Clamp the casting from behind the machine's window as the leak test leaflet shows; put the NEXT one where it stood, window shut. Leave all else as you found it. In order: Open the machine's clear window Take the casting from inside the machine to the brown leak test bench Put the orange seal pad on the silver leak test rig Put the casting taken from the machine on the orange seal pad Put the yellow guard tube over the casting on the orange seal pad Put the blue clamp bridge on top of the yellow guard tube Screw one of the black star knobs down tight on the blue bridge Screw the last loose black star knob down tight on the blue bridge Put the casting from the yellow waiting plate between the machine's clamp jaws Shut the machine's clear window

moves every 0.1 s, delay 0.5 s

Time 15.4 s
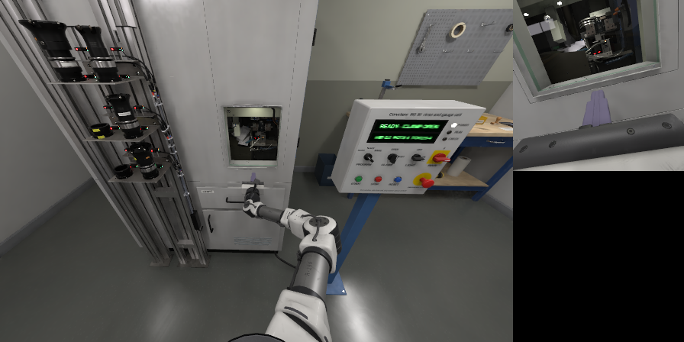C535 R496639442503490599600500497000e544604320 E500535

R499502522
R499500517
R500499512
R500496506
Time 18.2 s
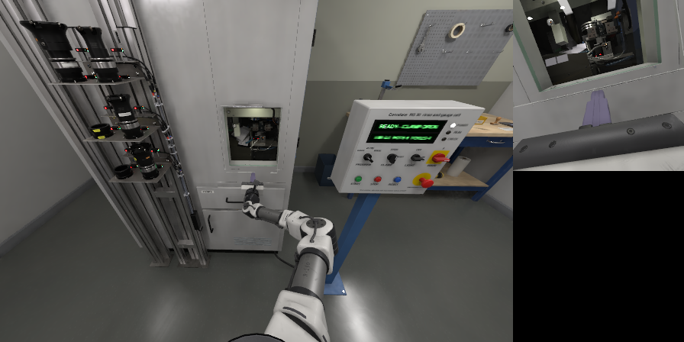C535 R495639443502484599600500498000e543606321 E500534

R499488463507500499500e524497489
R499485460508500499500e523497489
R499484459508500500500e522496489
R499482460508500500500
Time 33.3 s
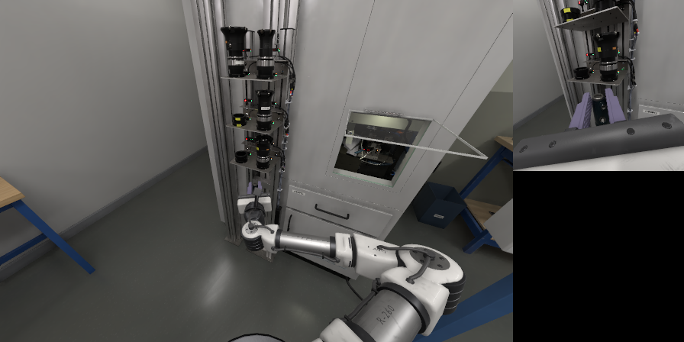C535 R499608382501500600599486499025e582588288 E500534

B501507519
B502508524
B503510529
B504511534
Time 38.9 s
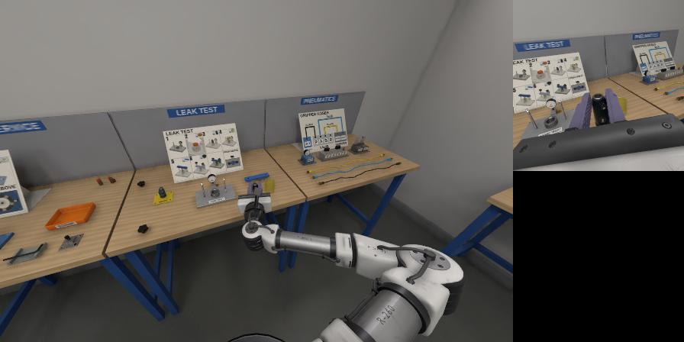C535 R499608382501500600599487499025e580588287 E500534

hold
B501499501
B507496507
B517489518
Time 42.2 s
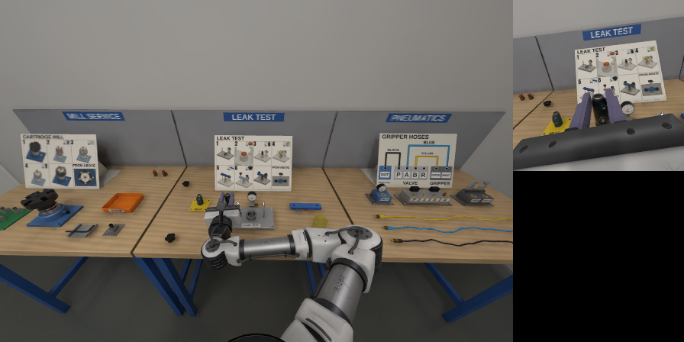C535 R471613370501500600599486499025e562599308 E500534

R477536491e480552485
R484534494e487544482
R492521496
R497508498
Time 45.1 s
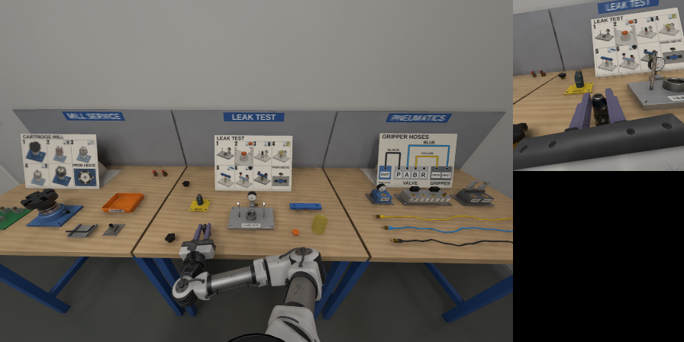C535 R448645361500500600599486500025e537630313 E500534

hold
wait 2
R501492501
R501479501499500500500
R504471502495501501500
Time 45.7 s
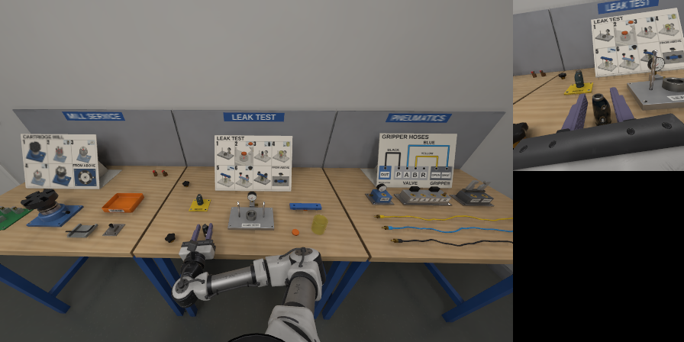C535 R448645361500500600599486500046e537630312 E500534

R508473504488501502500
R512480507483501503500
R514486507481501504500
R514491506481501504500
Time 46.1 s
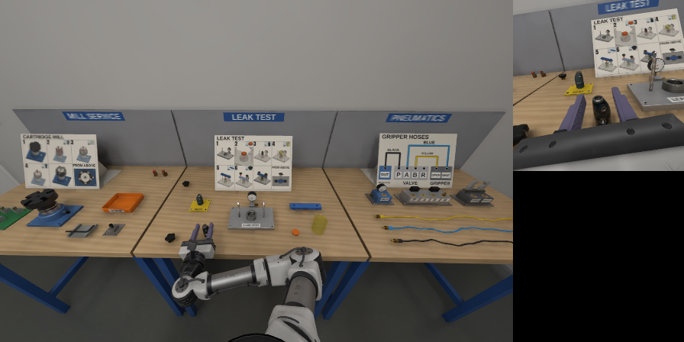C535 R448643361500500600599486500046e537630313 E500534

R514492506481501503500
R514493506481502503500
R515493506481502503500
R517495505481501503500
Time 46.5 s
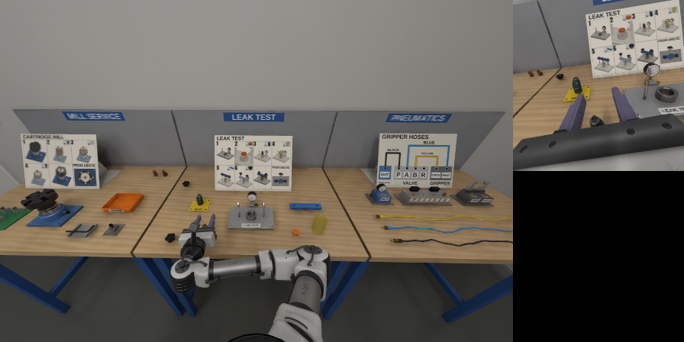C535 R452633363501518598599490501046e541627312 E500534

R520495504481501503500
R525497503481501503500
R530500503481501502500
R537504502481501502500e515503486
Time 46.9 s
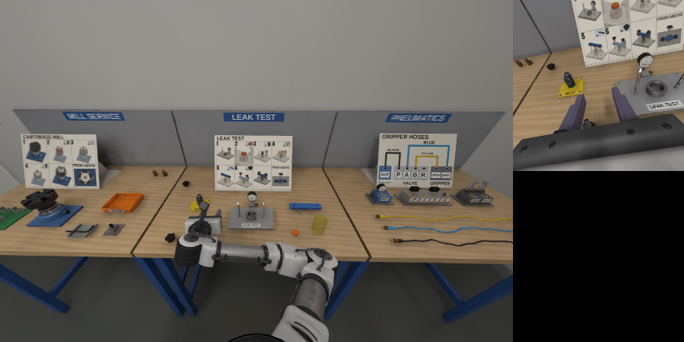C535 R457630365502544590600495501046e544627310 E500534

R545509501481500501500e524496482
R552512500482500500500e540479478
R555513499483500500500e542472476
R555513498483500500500e535479475
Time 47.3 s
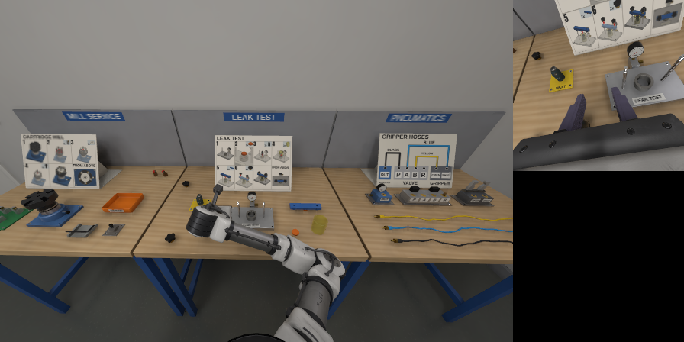C535 R466629367500567575600499501046e547626309 E500534

R554513498483500500500e530477477
R554513499483500500500e525480479
R555513498483500500500e520483481
R554513498483500500500e518478484
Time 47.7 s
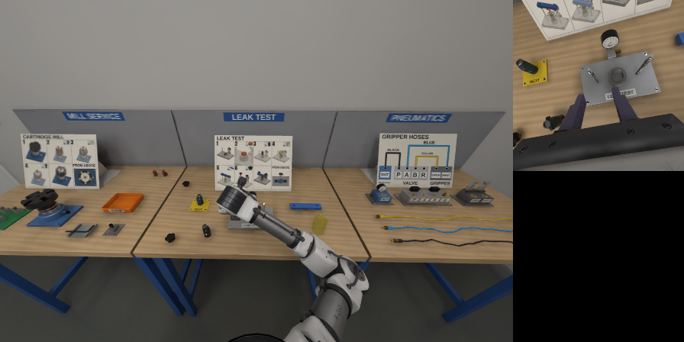C535 R486632367500584555600500500046e557623302 E500534

R555512498483500500500e517473487
R555511498483500500500e515468490
R555512498483500500500e510473495
R543509499487500499500
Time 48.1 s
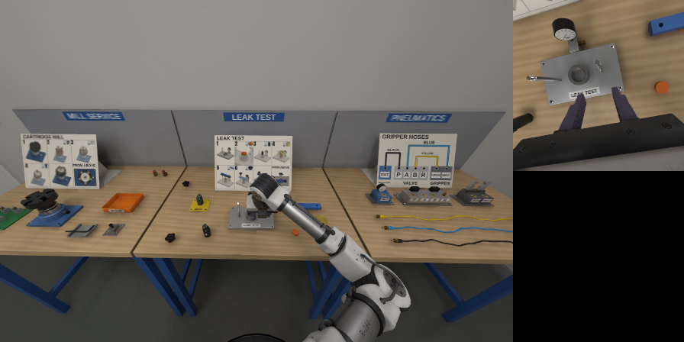C535 R508638367500594533600500500046e570614292 E500534

R522505499493500500500
hold
hold
hold
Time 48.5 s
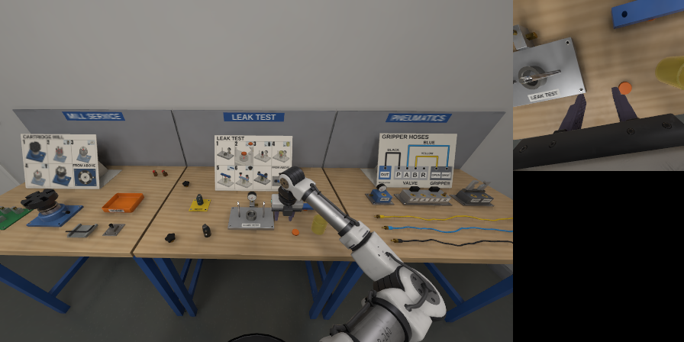C535 R530643366500600509600500500046e577604286 E500534

hold
hold
R500501501
hold
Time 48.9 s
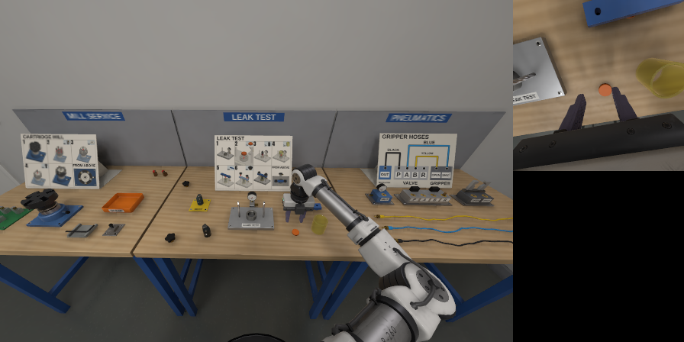C535 R539645365499600500600501500046e579600285 E500534

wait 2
R504509494500500499505
R507519489
R508524488
R506523491
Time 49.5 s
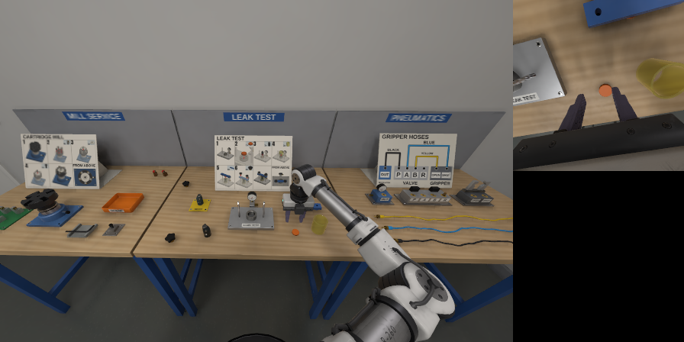C535 R539645366500600500600500500046e579600286 E500534

R504520495500500500497
R502516497
R501509499
hold
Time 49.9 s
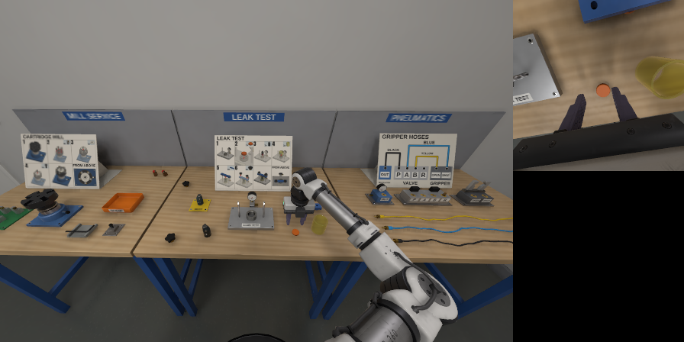C535 R540648363501600500600500500046e579602283 E500534

hold
R500500500500500500460
R500500500500500500460
R500500500500501500466
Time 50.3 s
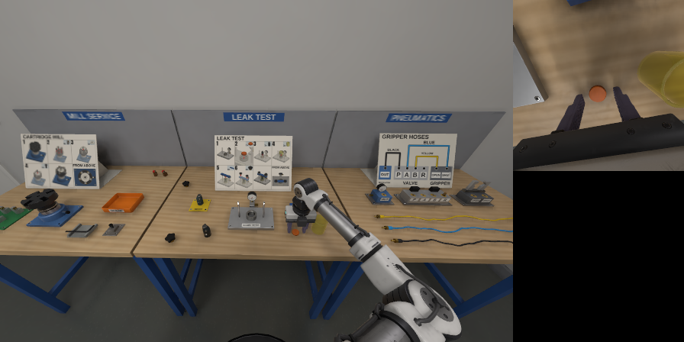C535 R542657361500600500600500500051e580607279 E500534

hold
R500500500500500500500
hold
hold
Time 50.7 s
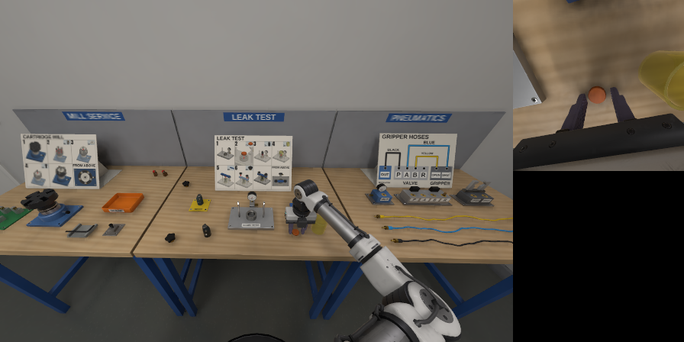C535 R542658361500600500600500500034e580607279 E500534

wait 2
R485488503
R469477505
R454476507e489487529
R449484507
R446488508
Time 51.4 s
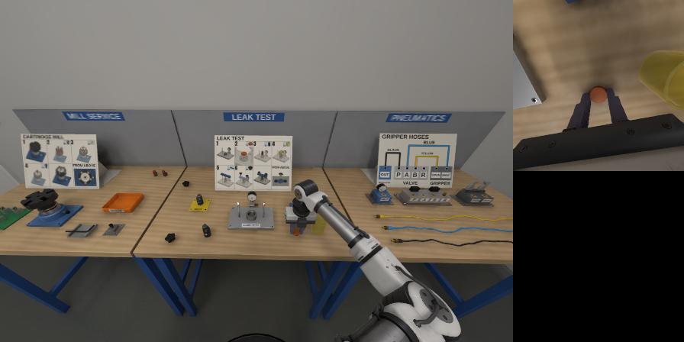C535 R542658361500600500600500500029e580607279 E500534

R446489508500500501500
R445489508e478486535
R447490510e477478535
R452493518e473481535
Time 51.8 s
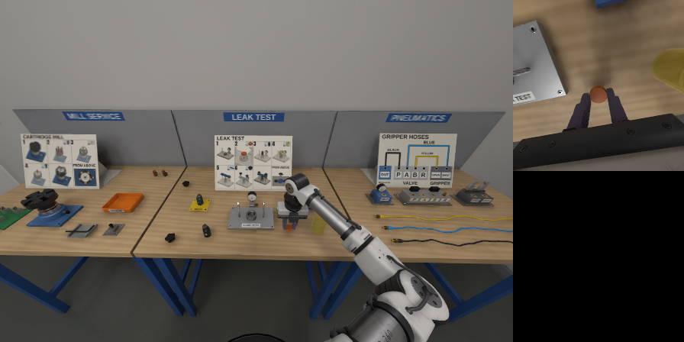C535 R532651363501600500600499500029e578605286 E500534

R460498527e468490534
R473504536e468496530
R485507538e472497524
R494506526e483501513
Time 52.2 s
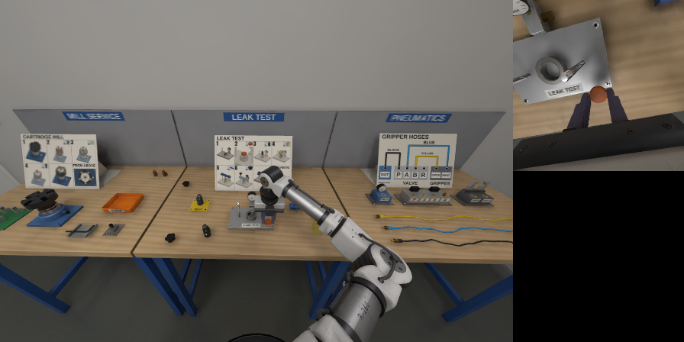C535 R509646366500600500600500500029e569602300 E500534

R499502511e494499505
hold
R501500500500500500500
hold
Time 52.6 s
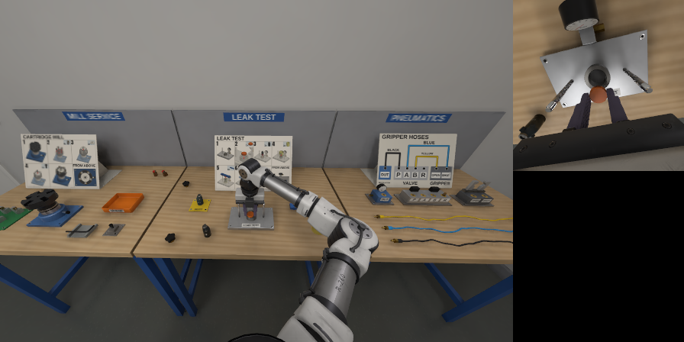C535 R493645376501600500600499500029e557596313 E500534

R501500499
R505500496
R509501492
R510503492
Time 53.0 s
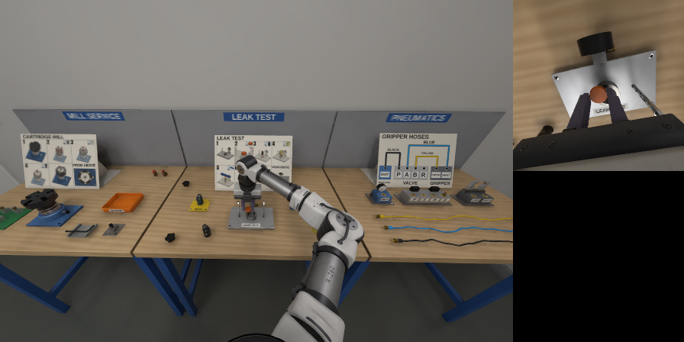C535 R491646383500600500600500500029e553595317 E500534

R508505493
R504507496
R502507499
R500505500
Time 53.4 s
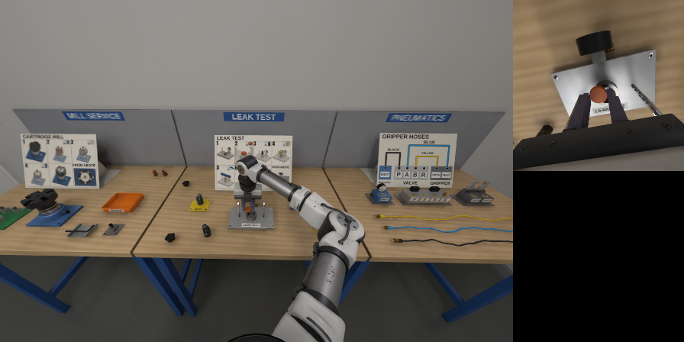C535 R492646382500600500600500500029e553595316 E500534

hold
hold
hold
R500500500500500500514
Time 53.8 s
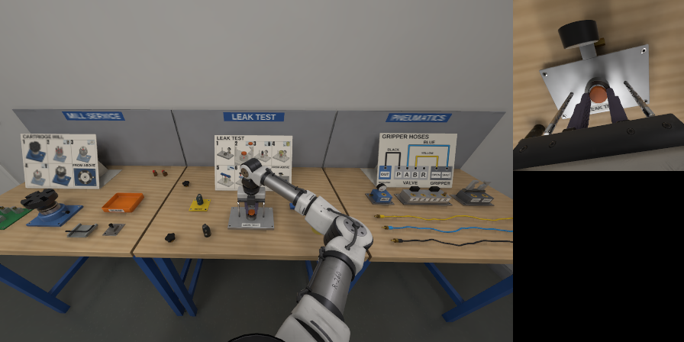C535 R495648379500600500600500500029e557597314 E500534

R500500500500500500509
hold
hold
R500493497500500500509
R499481492
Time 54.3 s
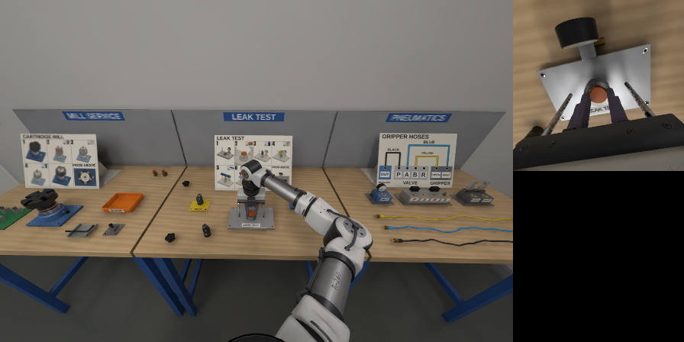C535 R495649379500600500600500500029e556598314 E500534

R494476482
R487481467500499500500
R476489463500497500500e504496497
R463491471499495500500
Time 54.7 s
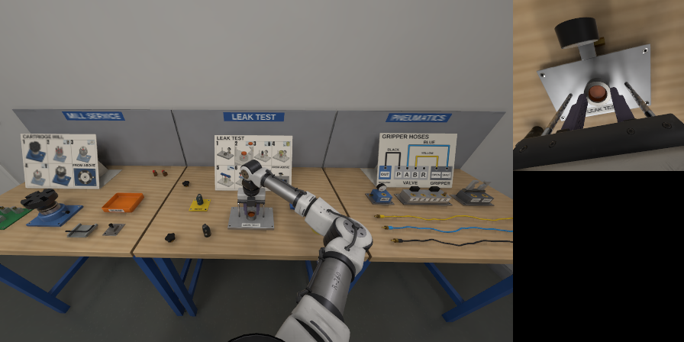C535 R495649379500600500600500500038e556598314 E500534

R453492482499494500500
R449493488499493500500
R448493491500492500500
R448492492500492500500e465493523
